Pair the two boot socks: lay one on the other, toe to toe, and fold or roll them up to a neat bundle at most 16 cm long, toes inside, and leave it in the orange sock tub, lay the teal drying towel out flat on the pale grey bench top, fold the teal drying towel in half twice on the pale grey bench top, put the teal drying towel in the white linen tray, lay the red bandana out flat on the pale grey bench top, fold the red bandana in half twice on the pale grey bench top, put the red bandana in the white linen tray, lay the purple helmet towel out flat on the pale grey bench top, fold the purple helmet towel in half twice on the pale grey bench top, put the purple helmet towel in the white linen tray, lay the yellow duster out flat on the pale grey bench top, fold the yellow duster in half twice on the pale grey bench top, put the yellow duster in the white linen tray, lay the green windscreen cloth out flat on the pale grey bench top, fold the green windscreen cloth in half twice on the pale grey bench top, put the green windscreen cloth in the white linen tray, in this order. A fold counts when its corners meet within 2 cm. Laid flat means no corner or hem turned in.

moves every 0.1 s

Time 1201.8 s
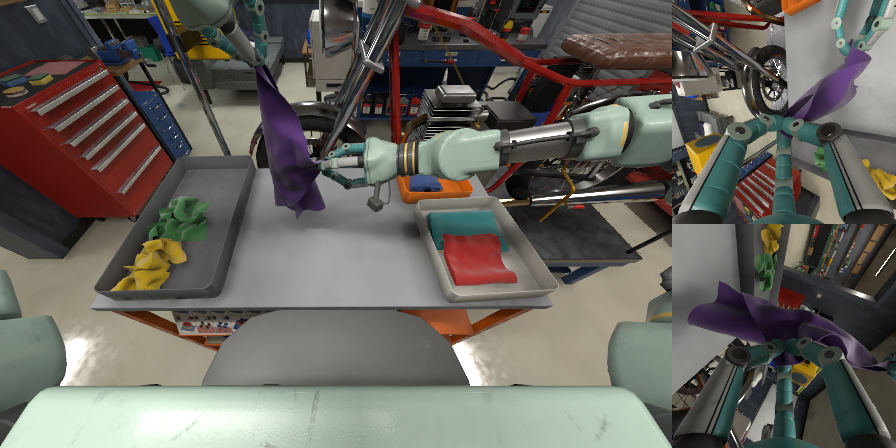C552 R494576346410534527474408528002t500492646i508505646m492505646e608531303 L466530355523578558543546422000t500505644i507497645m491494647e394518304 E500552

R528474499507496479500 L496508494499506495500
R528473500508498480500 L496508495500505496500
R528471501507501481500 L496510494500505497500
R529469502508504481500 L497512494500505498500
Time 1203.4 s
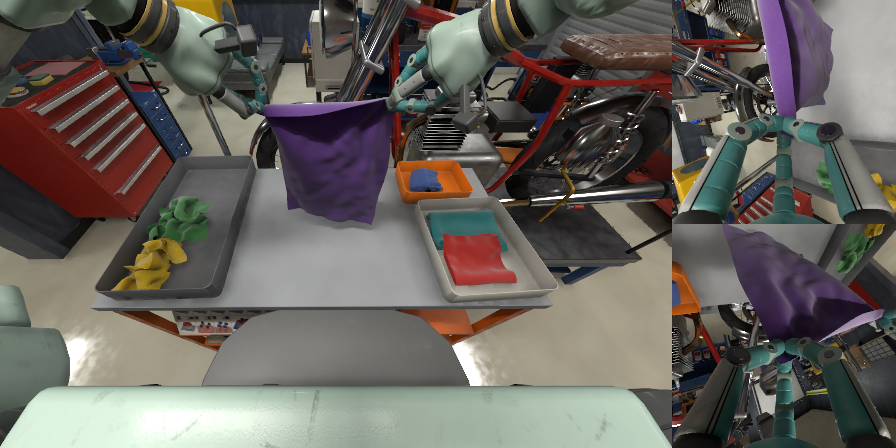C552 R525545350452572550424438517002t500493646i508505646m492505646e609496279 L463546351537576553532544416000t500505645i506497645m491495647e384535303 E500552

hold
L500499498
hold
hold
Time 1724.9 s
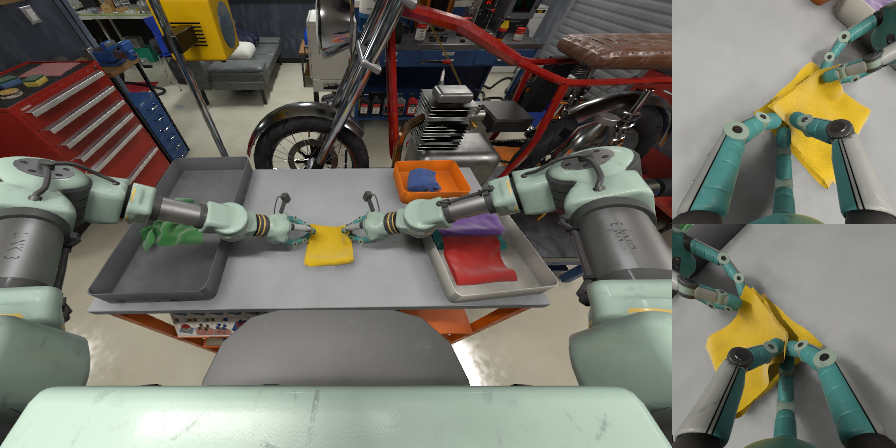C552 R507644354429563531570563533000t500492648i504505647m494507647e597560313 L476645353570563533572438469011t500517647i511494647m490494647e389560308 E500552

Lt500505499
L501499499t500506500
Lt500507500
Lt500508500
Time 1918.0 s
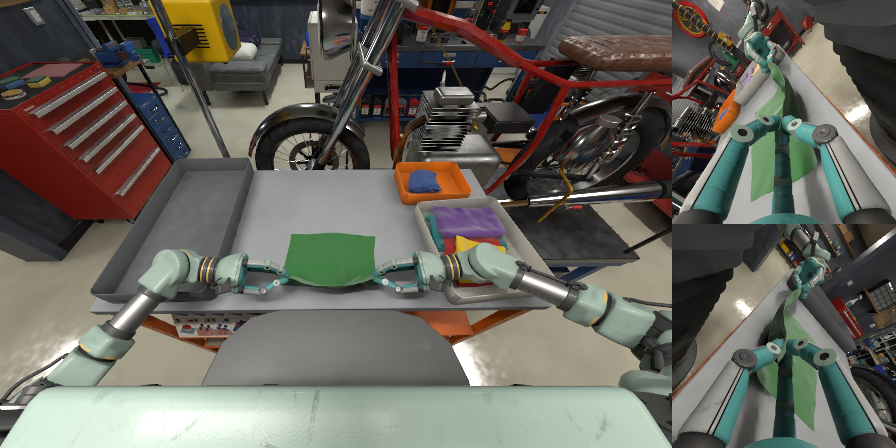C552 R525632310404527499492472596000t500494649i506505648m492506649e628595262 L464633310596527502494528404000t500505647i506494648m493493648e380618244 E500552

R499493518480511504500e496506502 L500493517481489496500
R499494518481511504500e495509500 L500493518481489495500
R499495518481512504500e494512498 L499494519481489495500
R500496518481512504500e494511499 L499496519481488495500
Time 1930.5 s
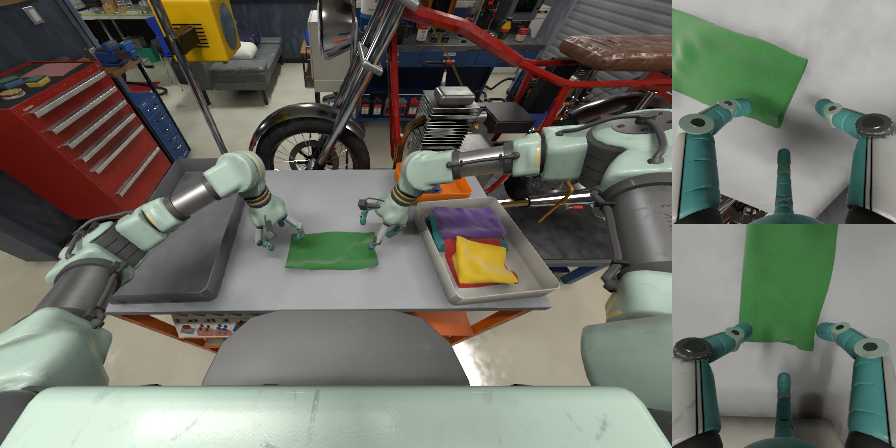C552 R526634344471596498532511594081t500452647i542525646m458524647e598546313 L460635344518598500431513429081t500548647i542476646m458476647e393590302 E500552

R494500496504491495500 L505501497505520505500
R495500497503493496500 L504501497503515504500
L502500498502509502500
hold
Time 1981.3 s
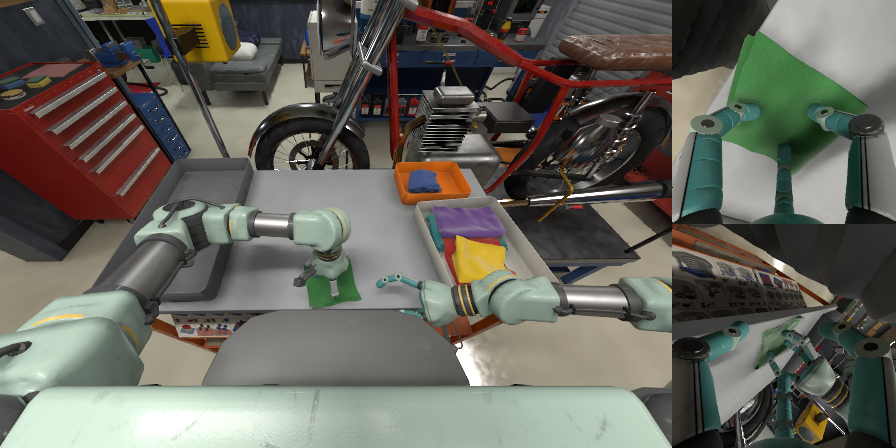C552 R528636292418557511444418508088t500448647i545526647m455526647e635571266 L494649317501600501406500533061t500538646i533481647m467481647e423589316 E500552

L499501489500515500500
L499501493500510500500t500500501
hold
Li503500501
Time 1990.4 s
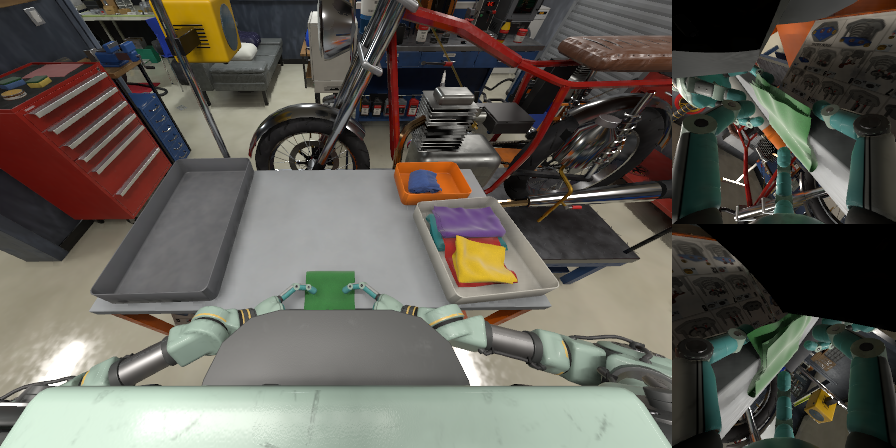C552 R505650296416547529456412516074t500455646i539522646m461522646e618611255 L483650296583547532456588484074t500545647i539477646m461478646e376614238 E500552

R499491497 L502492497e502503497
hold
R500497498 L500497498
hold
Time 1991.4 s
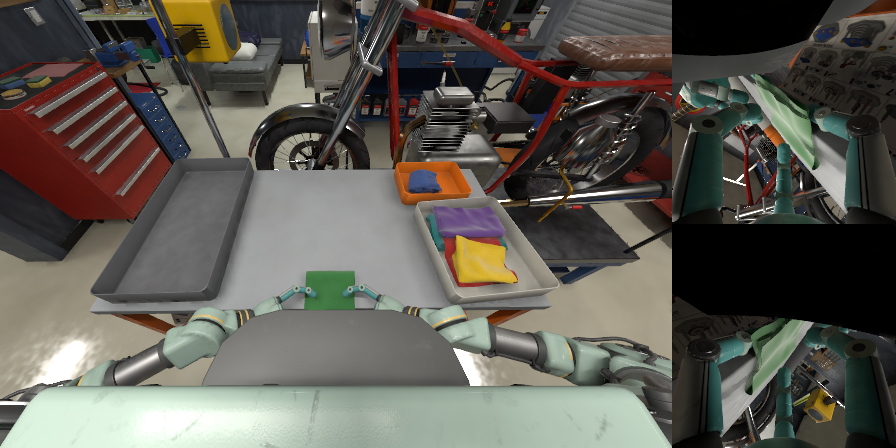C552 R505649295417547529456412515055t500465646i531518647m469518646e619610254 L482649295583547532456588484055t500534647i531482647m469482646e376614237 E500552

Rt500506499i492495498m508495498 Lt500494498i492505498m508505498
Rt500501500i499500500m501500500 Lt500499500i499501500m501500500
Rt500506499i493496498m507496498 Lt500493498i493504498m507504498
Rt500501501i500500501m500500501 Lt500500501i500500501m500500501
Rt500503499i496498499m504498499 Lt500498499i496502499m504502499
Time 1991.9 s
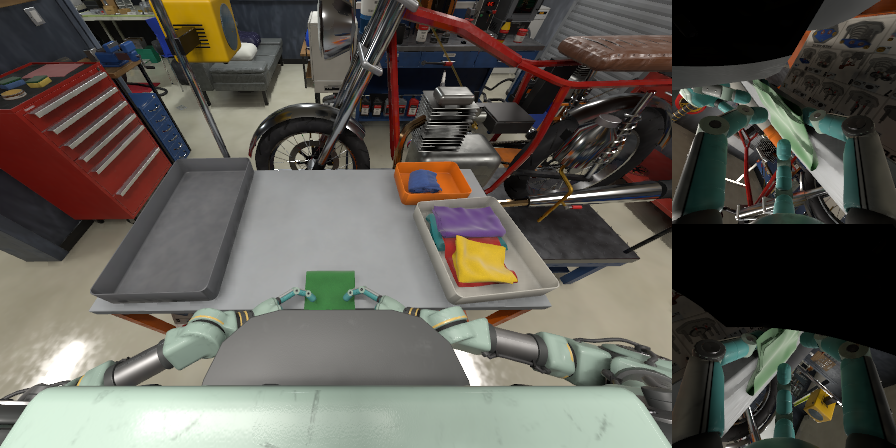C552 R505649294416547529456412516043t500470646i525514645m475515645e619610254 L482649295583547532456588484042t500529645i525486645m475486645e375614237 E500552

R502500499t500506498i492495498m508495498 L498500499t500495499i492504498m508505498
R504503498t500505501i497498501m503498501 L497502498t500496501i497502501m503502501
Rt500509502i494496502m507496502 L496503498t500491502i494504502m506504502
Rt500507502i499500502m501500502 Lt500501501i500500501m500500501
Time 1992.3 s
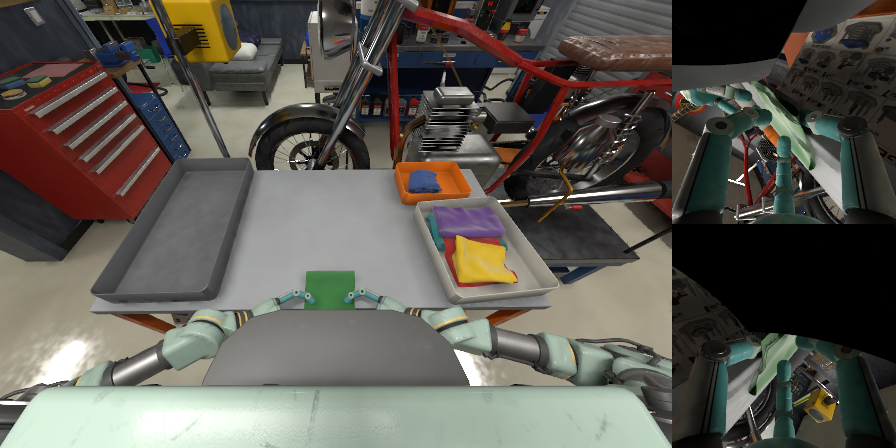C552 R506650294417547529456412515032t500476647i521512646m479512646e620610254 L481650295583547532456588484033t500525646i521488646m479488646e375613237 E500552

Rt500505500i496498500m503498500 Lt500493497i490506496m510505496
Rt500504498i494497498m505497498 L500499499t500498500i499500500m501500500
Rt500501500i498499500m501499500 Lt500493498i494503498m505503498
Rt500504498i496498498m504498498 Lt500491497i491505496m508505496
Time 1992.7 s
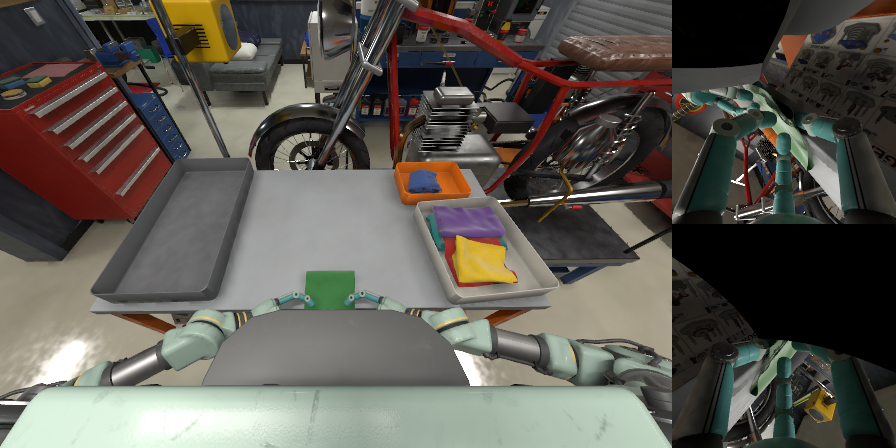C552 R506651294416547529456412515021t500482646i516509646m484510646e620610254 L481650295583547532456588484022t500520646i516491645m484490645e375613237 E500552

Rt500508497i492495496m508495496 Lt500488495i486508493m514508493
Rt500512494i486492492m514492492
Rt500496502i503502502m498501502 Lt500507504i508495505m492496505
Rt500492503i508504504m493504504 Lt500504503i506498504m494498504
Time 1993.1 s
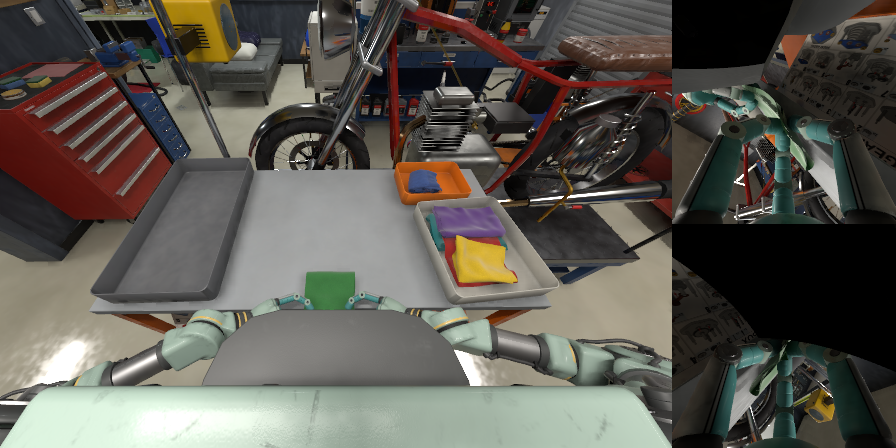C552 R506650294416547529456412515006t500488644i508506642m491506642e620610254 L481650295583547532456588484004t500513643i507495642m493495641e375613237 E500552

Rt500491503i511505505m490504505 Lt500499500i500501501m499501501
Rt500496501i505502502m495502502 Lt500503501i505498502m495497502
Rt500500501i501500500m499500500
Rt500501500m501500500 Lt500504502
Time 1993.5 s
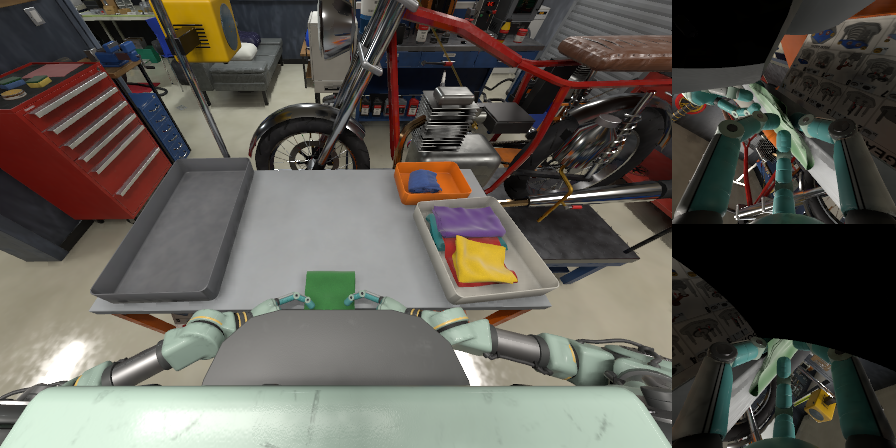C552 R506650294416547529456412515024t500480647i518510647m483510647e620610254 L481650295583547532456588484013t500516645i512493645m488493645e375613237 E500552

Li503498501
hold
hold
R501500499t500505500i496498500m504497500 L499499499t500495500i496502500m503502500
R502501499 L498500499
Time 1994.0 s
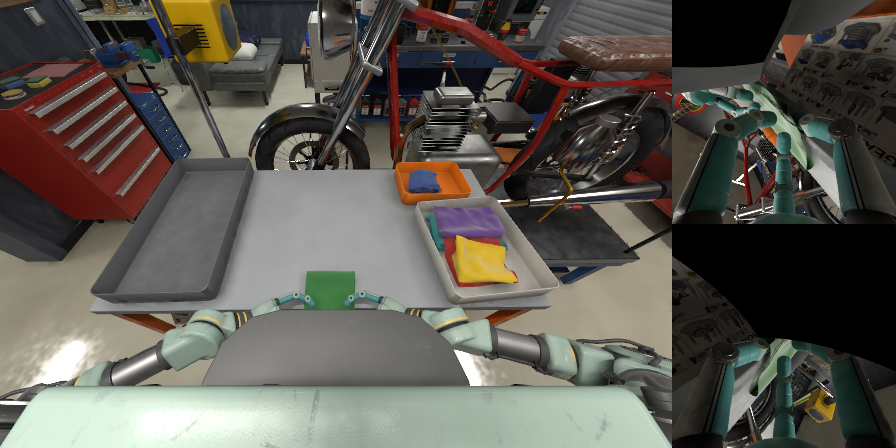C552 R506651294416547529456412515019t500483647i516509647m485509647e620610254 L481650295583547532456588484018t500517647i515491647m485491646e375613237 E500552

R504501499t500505500i496498500m505497500 L497500499t500495500
R504502498t500505500i496498500m505497500 L497501499t500495500i496503500m503502500
Rt500505500i496498500m505497500 Lt500495500i496502500m503502500
Rt500505500i496498500m505497500 Lt500495500i496502500m503502501
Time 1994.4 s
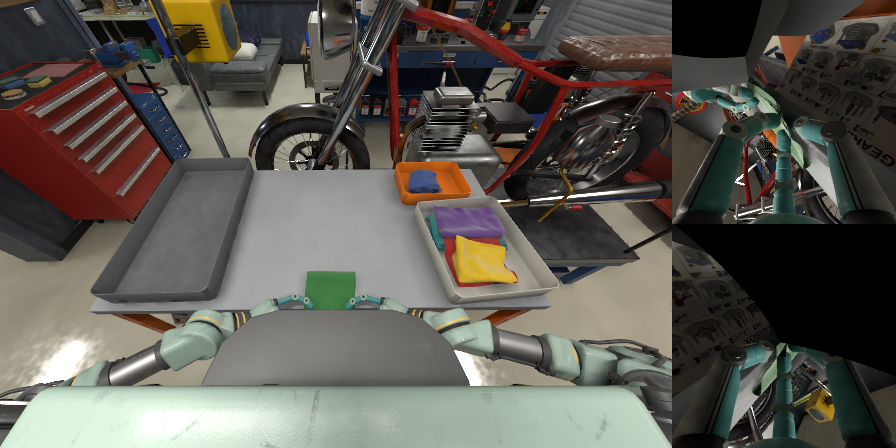C552 R507651294416547529456412515009t500488647i512507647m490506648e621609253 L480651295583547532456588484009t500511647i511493647m488493646e374612237 E500552

Rt500506500i495497500m506497499 Lt500494500i495503500m504502501
Rt500507499i495497500m506496499 Lt500494499m504503500
Ri494496499m507495498 Lt500492499i494504499m506504499
Rt500503498i493495499m503496498 Lt500497498i494505498m506505498
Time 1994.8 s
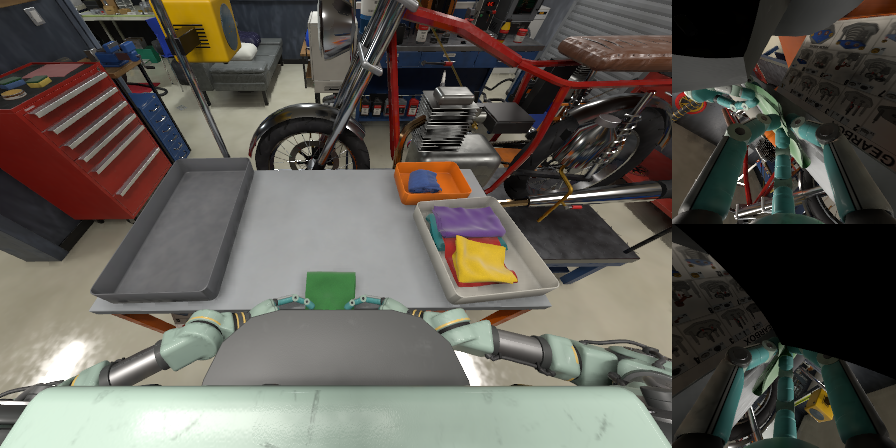C552 R507651294416547529456412515006t500489649i509506648m492507649e621609253 L480651295583547532456588484006t500510649i509493649m490492648e374612237 E500552

Li495505498m507506498
Rt500509496i493495496m508493495 Lt500490495i492507495m508507495
Rt500515493i487491490m514489491 Lt500484492i486510490m514510490
Rt500520490i481488485m520486486 Lt500478489i480513485m519513486
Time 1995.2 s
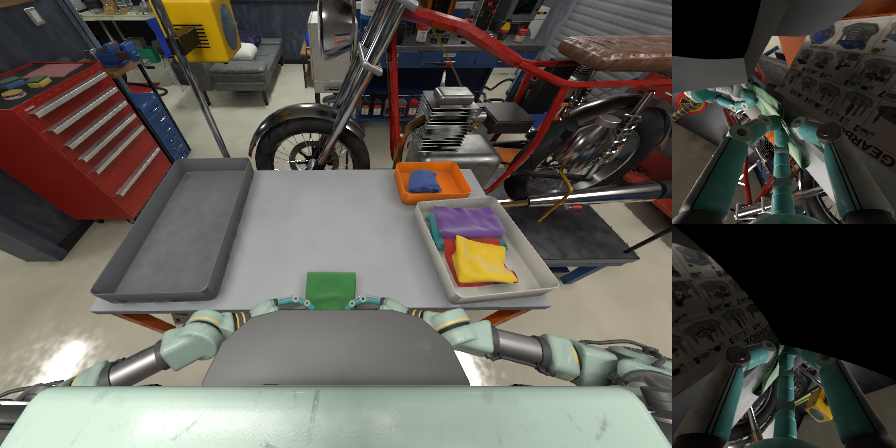C552 R507651294416547529456411515002t500489648i505506647m495507647e621609253 L480651295583547532456588484002t500510648i506493647m495493646e374612237 E500552

Rt500520490m519485486
Rm518486486 L499499499m515514488
hold
Rt500519489
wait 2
R501494502496499500500 L500493501497502500500
R501488505491497500500 L500488504492503500500
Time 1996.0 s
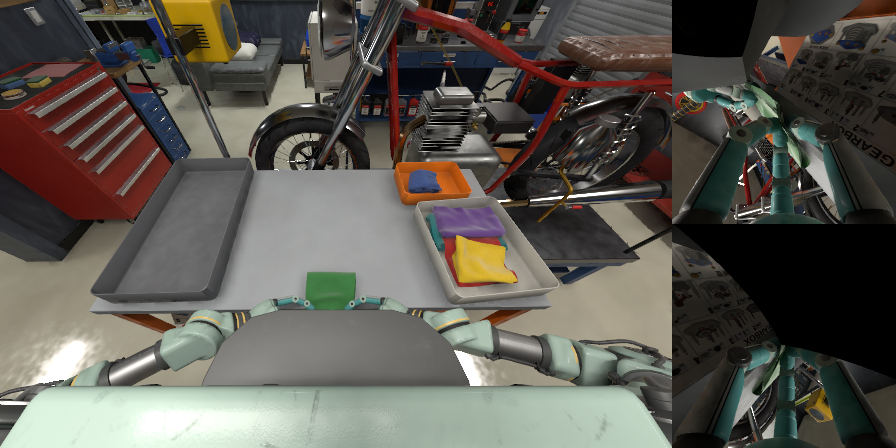C552 R507651294416547529456411515001t500490648i505507647m496507647e621609254 L480651295583547532456588484002t500509648i505493647m496492646e374612237 E500552

R500481509486495500500 L500481508486506499500
R499477511481493501500 L500478511481506499500
R500476511479496502500 L499475511479504497500
R500476511477499504500 L499475510477501496500
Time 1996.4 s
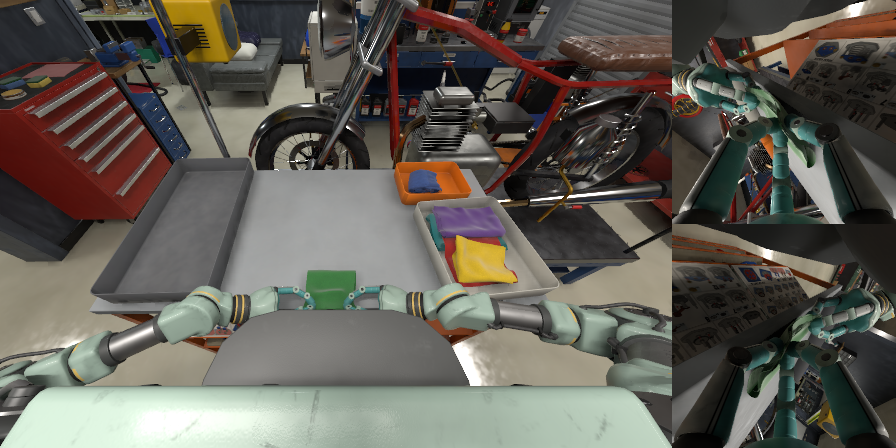C552 R507645297415550515456415529001t500490648i504507647m496507647e622599268 L480645298585550518456585470002t500509648i504493647m496492646e371607250 E500552

R500477508477502505500 L499476507477498494500
R500478507477503506500e500466533 L500478506477497493500
R500479507477504506500 L500479507478496493500
R500480508477504506500 L500480509478496493500
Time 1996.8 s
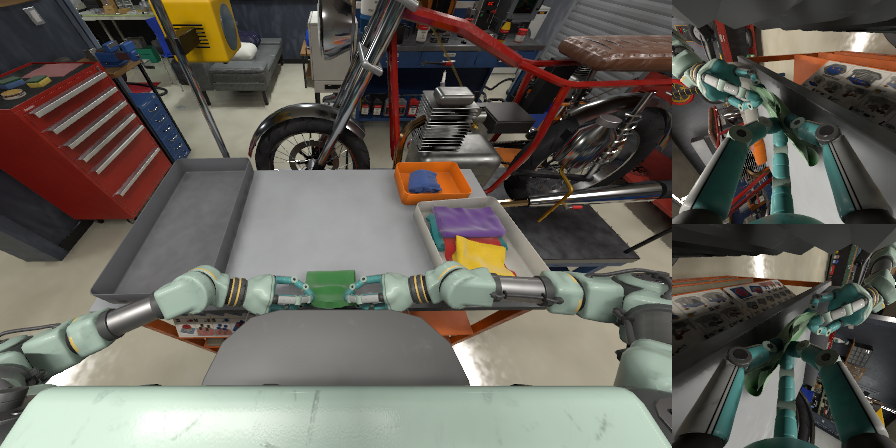C552 R507638299412547505462423552001t500490648i505507647m496507647e623589278 L480638300588548507463577448002t500509648i504493647m496492646e370602257 E500552

R500480509477505505500 L500479510478495494500
R500480510477506505500 L500479511477494494500
R499478510477508504500 L500479511477493495500
R499478510477508504500 L500479511478492495500
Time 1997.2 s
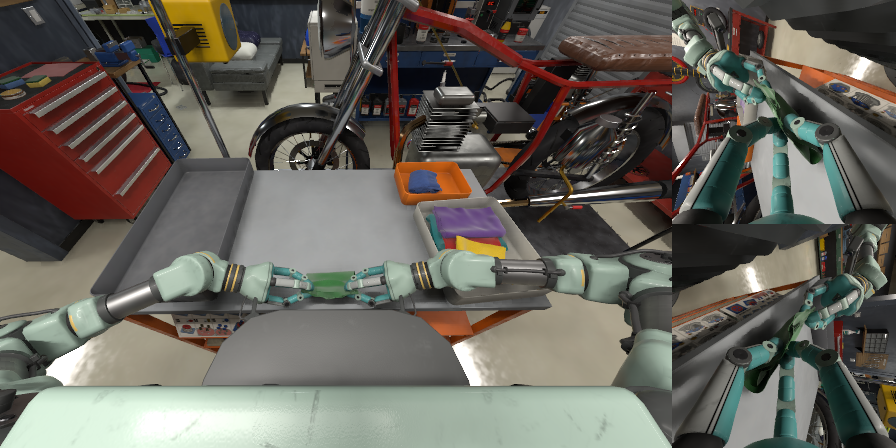C552 R507632302410543499470437572001t500490648i505507647m496507647e623583282 L480632303590543501471563428002t500509648i504493647m496492646e369600261 E500552

R499478511478508503500 L500478512478492496500
R500478513478508503500 L499478513478491496500
R500477513478509503500 L500477513478491496500
R500476513478509503500 L500477513478491497500
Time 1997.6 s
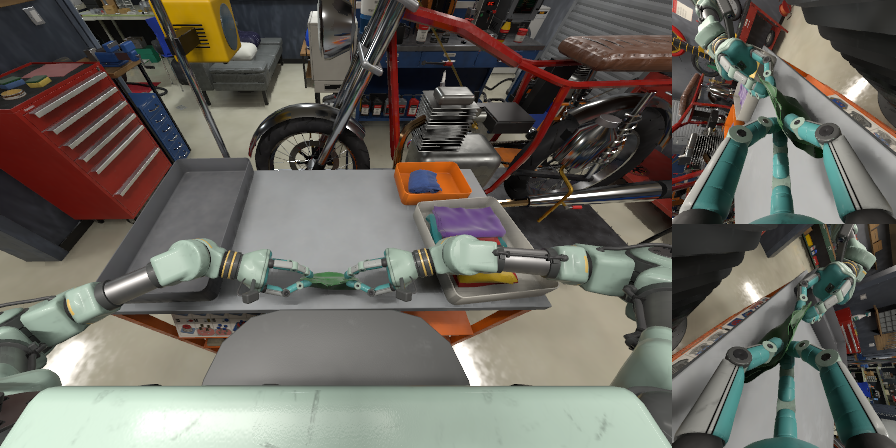C552 R507625307408539498479457588001t500490648i505507647m496507647e623581284 L480625307592539500482544412002t500509648i505493647m496492646e369597265 E500552

R500474513478510502500 L500475513478491498500
R501473514478510501500 L500474514479490499500
R500472514478511500500 L500472514479489499500
R500471513479511499500e499471513 L500471513480489499500
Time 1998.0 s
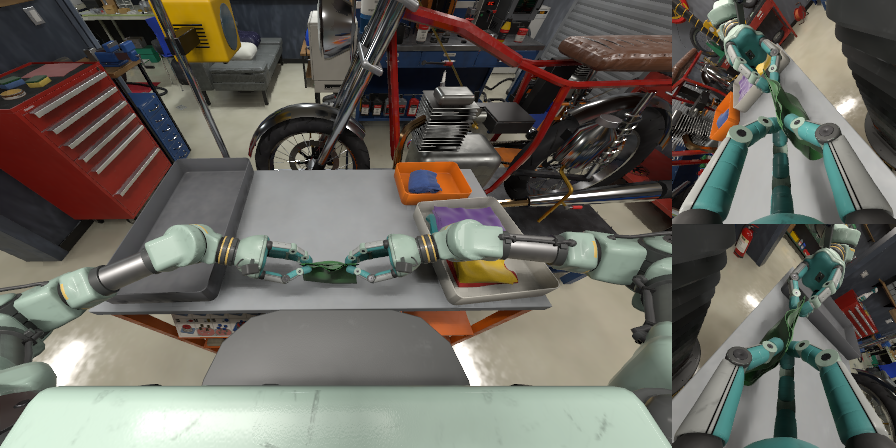C552 R507617311407537499491480598001t500490648i505507647m496507647e624576286 L480617312593538501492521403002t500509648i505493647m496492646e368592270 E500552

R499468510483509499500e500468513 L500469510483491500500
R499465507487506500500e500468510 L500467506487494500500
R499463503492503500500e501472507 L500465503491497500500
R499463501495502500500 L499464501494498500500
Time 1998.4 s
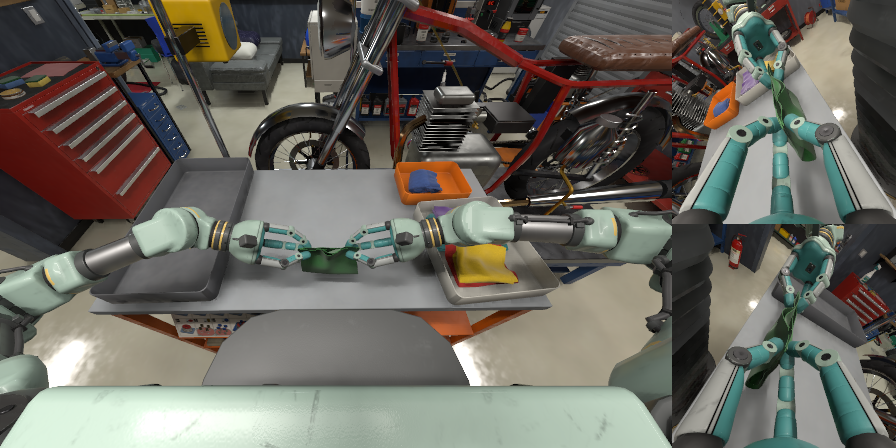C552 R507606315407537500499497600001t500490648i505507647m496507647e624565289 L480607315593538502501504400002t500509648i505493647m497492646e367586273 E500552

R500469499497500500500 L499469501
R500476499498500500500 L500475500498500500500
R500484500 L501484499
L501492499
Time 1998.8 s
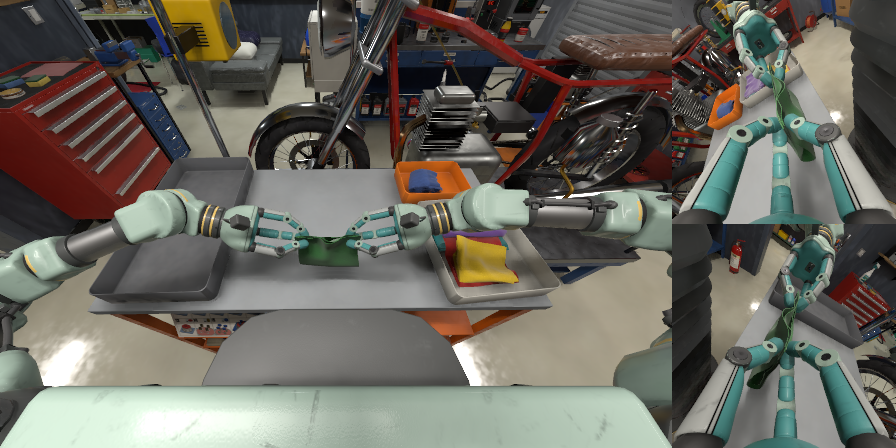C552 R507597315407538499499500600001t500490648i505507647m496507647e624559289 L479598315592538501501501400002t500509648i505493647m497492646e366581276 E500552

hold
L500498499
hold
R500499498
hold
hold
R500499498
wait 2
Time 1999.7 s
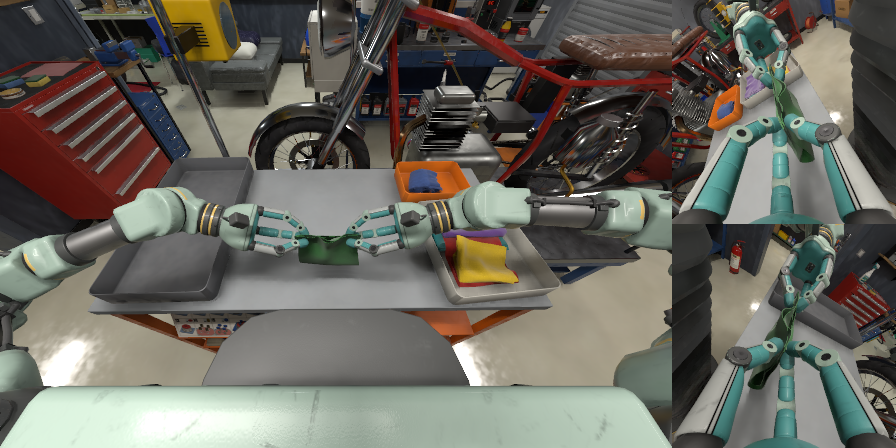C552 R507597315407537499499500600001t500490648i505507647m496507647e624558289 L479597315593538501501501400002t500509648i505493647m497492646e366581276 E500552

R500498498
hold
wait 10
B499496500
B498487500
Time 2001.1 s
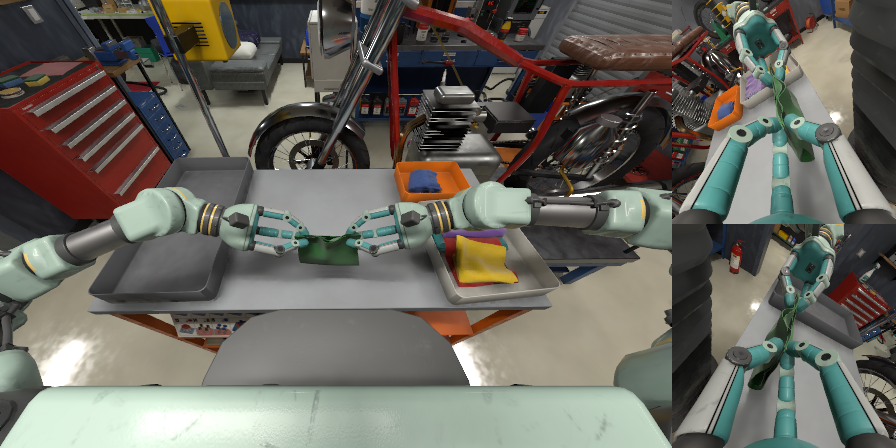C552 R507597315407538499499500600001t500490648i505507647m496507647e625558289 L480597315593538501501500400002t500509648i505493647m497492646e367581276 E500552

B497474500
B496463500
B494453500
B493444500
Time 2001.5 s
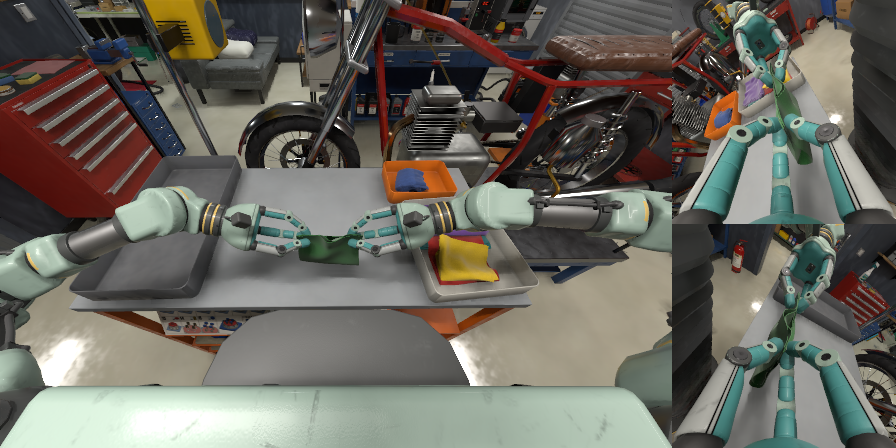C552 R508597314407537499499500600001t500490648i505507647m496507647e624559288 L481597315593538501501501400002t500509648i505493647m497492646e365581277 E500552

B492438500
B492435500
B492434500
B492434500
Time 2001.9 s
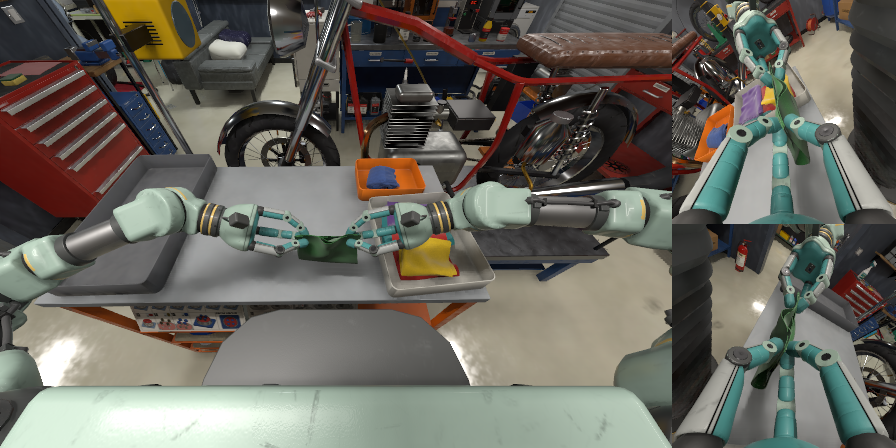C552 R507597315407537499499500600001t500490648i505507647m496507647e621558290 L479597315593538501501501400002t500509648i505493647m497492646e363581277 E500552

B492437500
B493443500
B494450500
B495460500
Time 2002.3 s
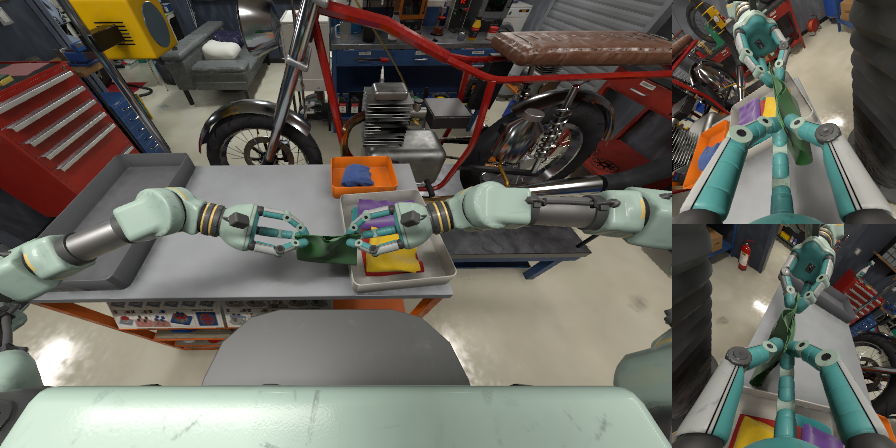C552 R506597315407537499499500600001t500490648i505507647m496507647e621558290 L479597315592538501501501400002t500509648i505493647m497492646e363581276 E500552

B496470500
B498483500
hold
hold
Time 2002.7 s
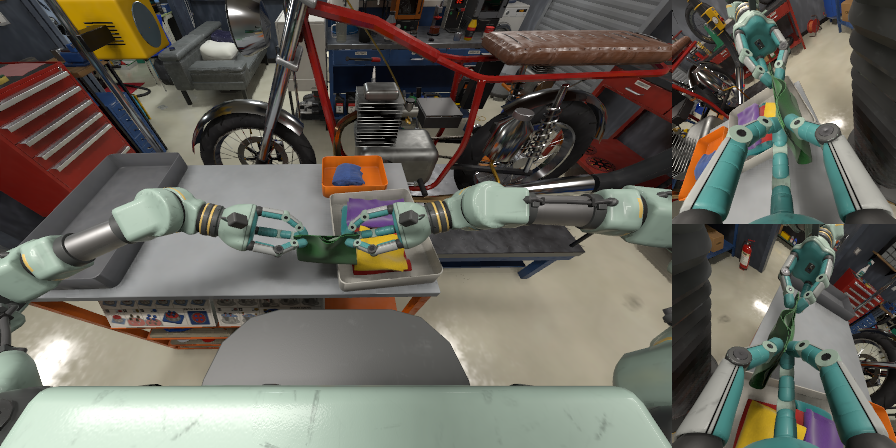C552 R506597315407537499499500600001t500490648i505507647m496507647e622558290 L478597316592538501501501400002t500509648i505493647m497492646e364581276 E500552

hold
hold
hold
hold
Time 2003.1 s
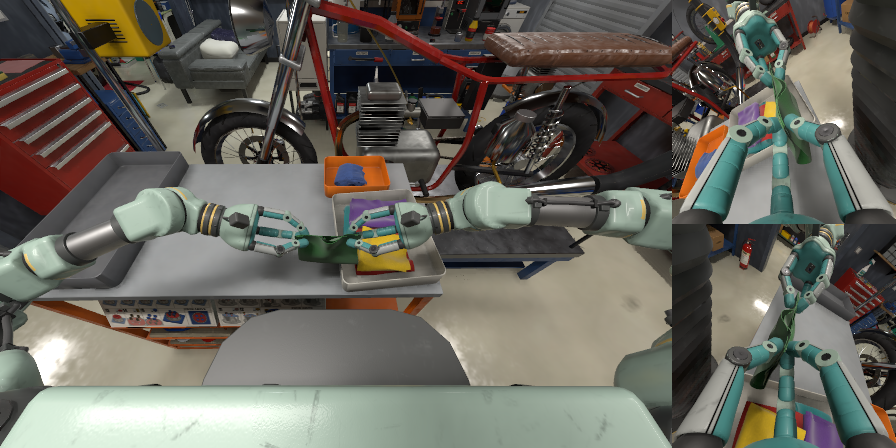C552 R507597315407538499499500600001t500490648i505507647m496507647e625558289 L480597315593538501501501400002t500509648i505493647m497492646e367581276 E500552

hold
hold
hold
hold
